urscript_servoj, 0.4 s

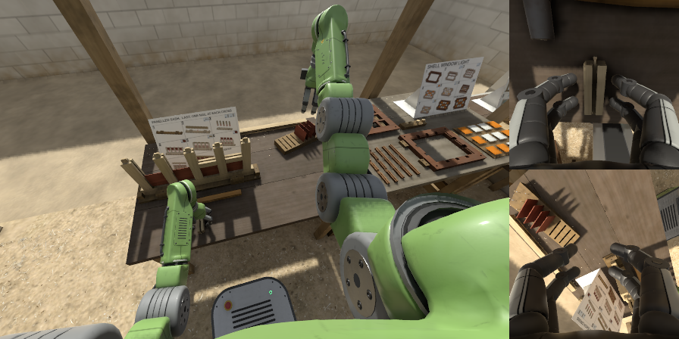R joints 17 65 37 13 115 153 -53, 659 -377 1127, 0 -1 -100, -88 47 -1, 43, tips 19 -29 147, 18 29 147, -18 29 147, -18 -29 147. L joints -9 -18 50 69 135 126 -125, 449 143 768, -1 1 -100, 0 -100 -1, 45, tips 18 30 147, 18 -31 147, -18 -31 147, -18 31 147. Torso joints 698. Base. Head -14 53. Camera 107 -19 1537, 59 -15 -80, -24 -97 0
servoj([0.2956, 1.1395, 0.6419, 0.2248, 2.0086, 2.6637, -0.9315]) # right
rq_move(169) # right
set_thumb([0.019, -0.029, 0.147]) # right
set_index([0.018, 0.029, 0.147]) # right
set_middle([-0.018, 0.029, 0.147]) # right
set_ring([-0.018, -0.029, 0.147]) # right
servoj([-0.1501, -0.3217, 0.8694, 1.2072, 2.3649, 2.1916, -2.1894]) # left
rq_move(163) # left
set_thumb([0.018, 0.030, 0.147]) # left
set_index([0.018, -0.031, 0.147]) # left
set_middle([-0.018, -0.031, 0.147]) # left
set_ring([-0.018, 0.031, 0.147]) # left
set_torso([0.698])
set_base([0.000, 0.000, 0.0000])
set_head([-0.2469, 0.9188])

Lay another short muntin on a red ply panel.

servoj([-0.1508, -0.3174, 0.8544, 1.2092, 2.3789, 2.1705, -2.1761]) # left
rq_move(177) # left
set_thumb([0.018, 0.025, 0.147]) # left
set_index([0.018, -0.025, 0.147]) # left
set_middle([-0.018, -0.026, 0.147]) # left
set_ring([-0.018, 0.026, 0.147]) # left
set_base([0.000, 0.000, -0.0001])
